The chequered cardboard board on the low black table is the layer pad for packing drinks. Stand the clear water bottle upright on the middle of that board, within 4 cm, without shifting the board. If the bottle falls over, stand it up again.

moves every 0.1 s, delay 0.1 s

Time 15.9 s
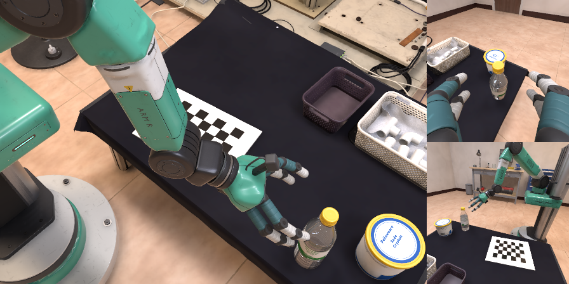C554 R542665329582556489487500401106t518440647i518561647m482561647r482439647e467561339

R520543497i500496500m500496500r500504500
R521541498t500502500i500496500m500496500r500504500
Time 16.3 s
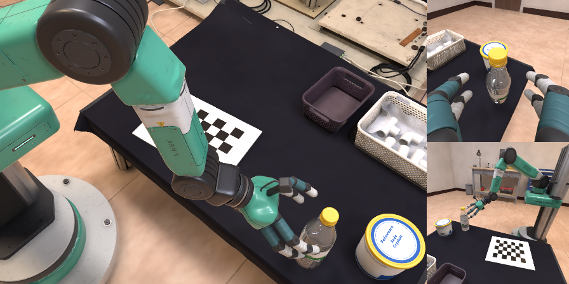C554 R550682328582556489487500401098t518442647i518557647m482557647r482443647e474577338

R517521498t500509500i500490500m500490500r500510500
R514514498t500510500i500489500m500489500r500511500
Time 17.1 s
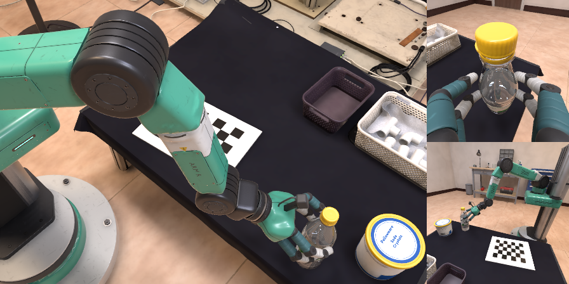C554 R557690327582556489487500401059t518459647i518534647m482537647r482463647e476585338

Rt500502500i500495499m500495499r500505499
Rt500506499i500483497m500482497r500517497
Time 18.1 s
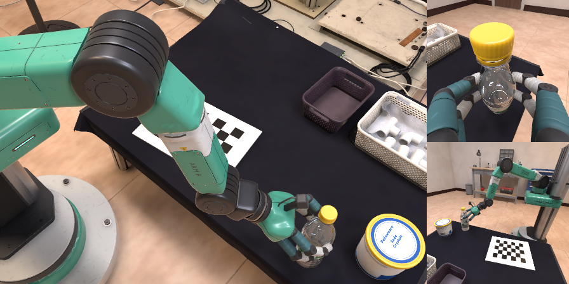C554 R557690327582556489487500401047t518467646i518530646m482533646r482465646e476585338

R500476502
R498471503
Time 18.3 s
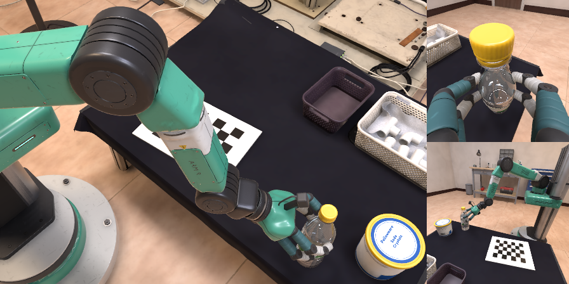C554 R557687327582556489487500401047t518467646i518530646m482533646r482465646e475581338

R497471504
R497479504
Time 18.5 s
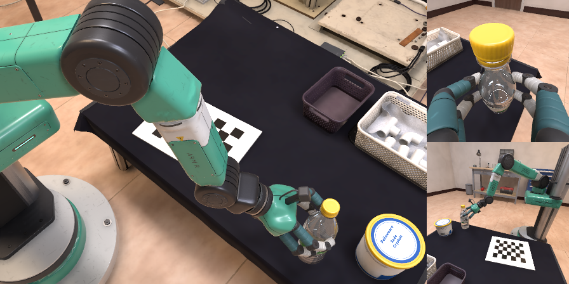C554 R557683328582556489487500401047t518467646i518530646m482533646r482465646e475579338

R498489503
hold
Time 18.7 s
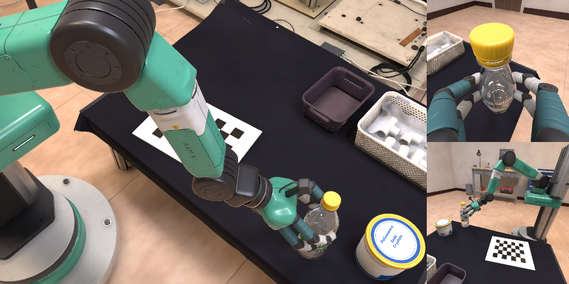C554 R556678329582556489487500401047t518467646i518530646m482533646r482465646e473574339

hold
R499498500
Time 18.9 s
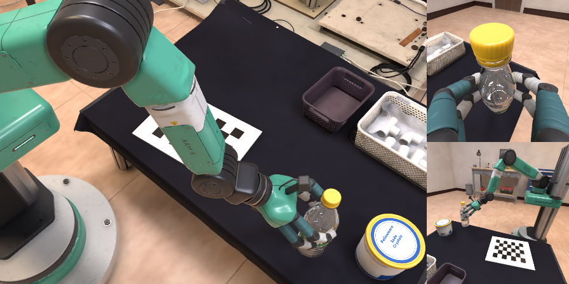C554 R556678329582556489487500401047t518467646i518530646m482533646r482465646e473574339

R496497505
R491495511
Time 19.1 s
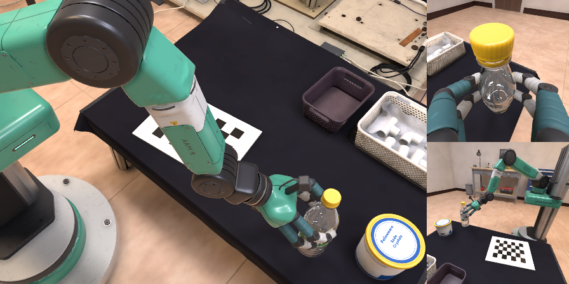C554 R556678329582556489487500401047t518467646i518530646m482533646r482465646e473574339

R484492522
R477490530500499500500
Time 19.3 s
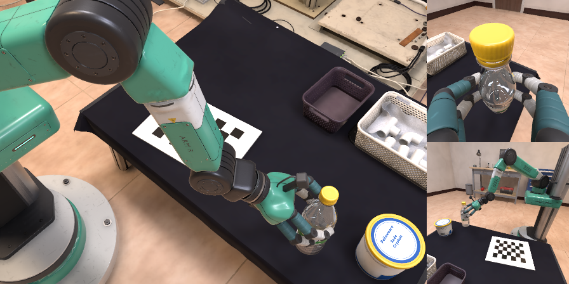C554 R555677331582556489487500401047t518467646i518530646m482533646r482465646e473573341

R471489539500498500500
R467488543
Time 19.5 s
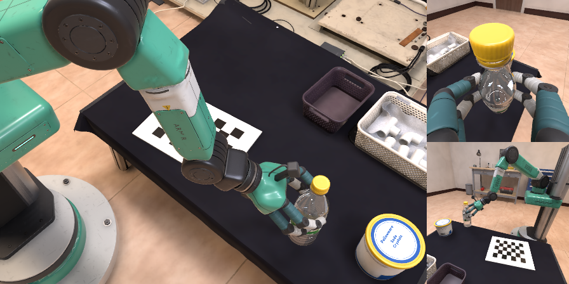C554 R549675338582556490488500401047t518467646i518530646m482533646r482465646e471568347

R465489547500498500500
R464490548501498500500
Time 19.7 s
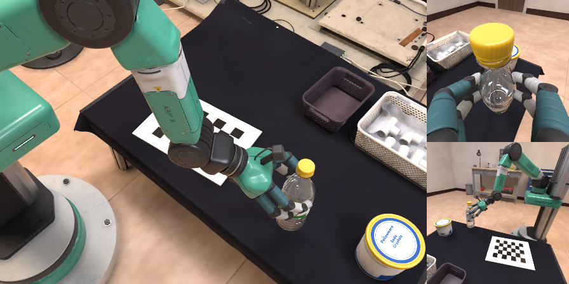C554 R545673344582556491489500401047t518467646i518530646m482533646r482465646e470566350

R465492547501498500500
R464493547500498500500
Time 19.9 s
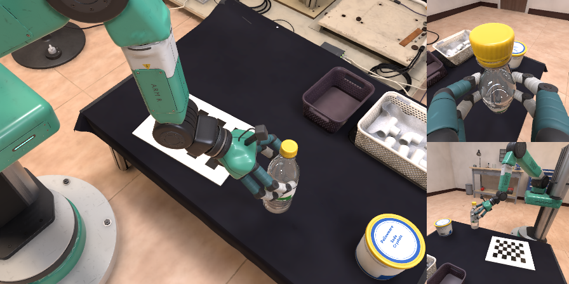C554 R538671354583556492490500400047t518467646i518530646m482533646r482465646e468563357

R465495546500497500500
R464496547500497500500
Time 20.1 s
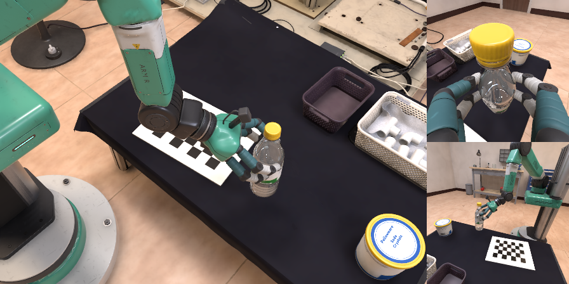C554 R529670365583556493492500400047t518467646i518530646m482533646r482465646e464560369

R465496547
R465497548500498500500
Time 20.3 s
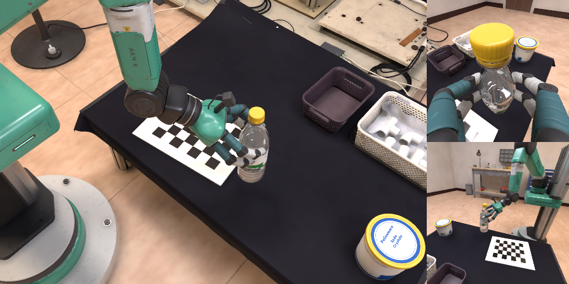C554 R522669374583556495494500400047t518467646i518530646m482533646r482465646e461559377

R465499547500498500500
R464500547500497500500
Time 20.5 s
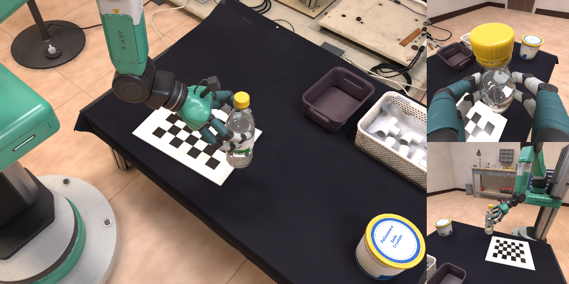C554 R515669384583556496495500400047t518467646i518530646m482533646r482465646e457558386

R464500547
R465501547501498500500
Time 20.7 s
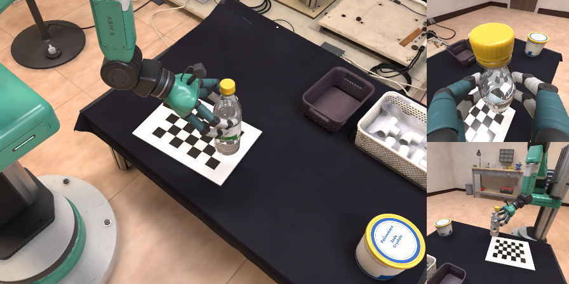C554 R510669390583556497496500400047t518467646i518530646m482533646r482465646e455558391

R466508545
R469517541500498500500
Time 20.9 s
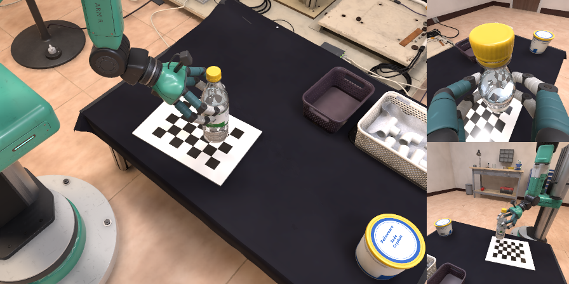C554 R502669402583556499498501400047t518467646i518530646m482533646r482465646e447559404

R475528532
R484535521
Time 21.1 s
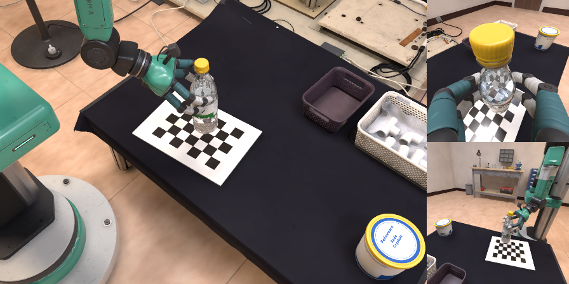C554 R497672408583556499498501400047t518467646i518530646m482533646r482465646e445561408

R492534510
R496528504
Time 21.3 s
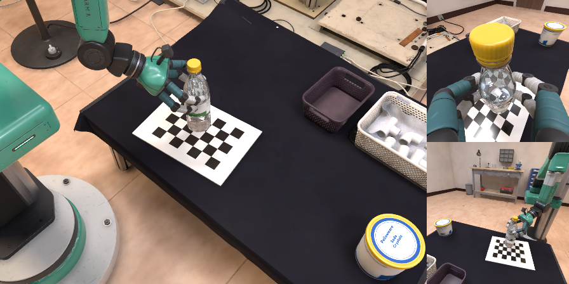C554 R493680413583556499499501400047t518467646i518530646m482533646r482465646e443572416

R499518501
R500513500t500514497i500477494m500476494r500527493
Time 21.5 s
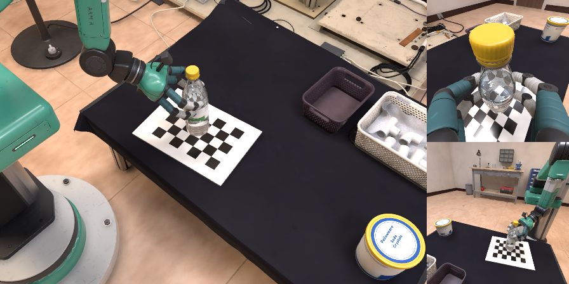C554 R493686414583556500499501400047t518467646i518530646m482533646r482465646e444576418

R500508500t500505499i500492499m500492499r500509499
R500506500t500499500i500501500m500501500r500499500
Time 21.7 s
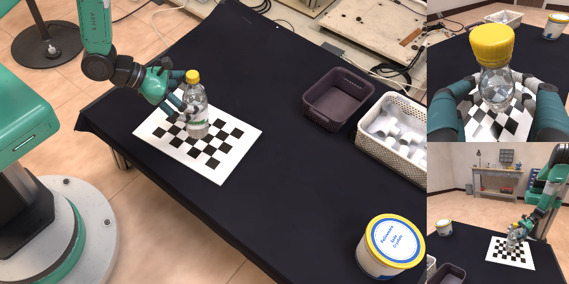C554 R493687414583556500499501400048t518466646i518530646m482533646r482465646e444577418

R500503500t500497500i500503500m500503500r500497500
Rt500496500i500504500m500504500r500496500
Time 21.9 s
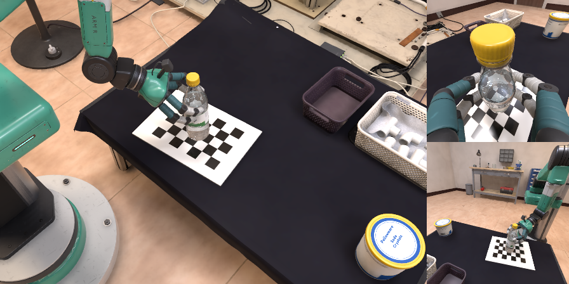C554 R493689414583555500499501400051t518465646i518532646m482535646r482463646e445579419

Rt500489500i500514500m500511500r500489500
Ri500514500
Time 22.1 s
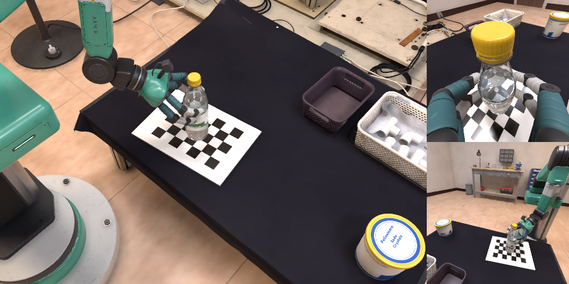C554 R493689414583556500499501400057t518462646i518535646m482538646r482460646e445579419

Rt500494500i500509500m500506500r500495500
hold
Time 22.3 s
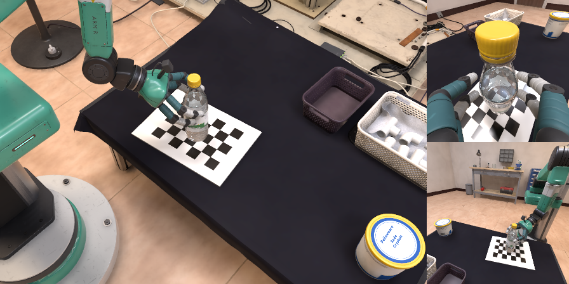C554 R493689414583556500499501400075t518454646i518546647m482545646r482453647e445579419

Rt500498500i500502500m500502500r500499500
R497498500t500486500i500514500m500514500r500487500
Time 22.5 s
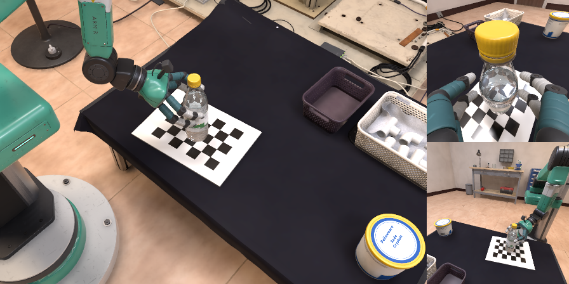C554 R493689414583556500499501400077t518454646i518547647m482546646r482453647e445579419

R492496500t500475500i500525500m500526500r500475500
R485492500t500480501i500520501m500520501r500480501
